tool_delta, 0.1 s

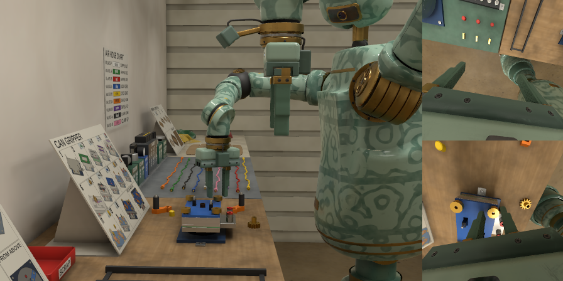R 17 287 1222, -1 100 0, 93 1 36, 33. L 106 59 720, 0 100 0, 8 0 100, 110. Base. Camera 384, 0 12 99, 100 0 0

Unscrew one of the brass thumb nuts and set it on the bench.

R500501509500500521500 L500500500
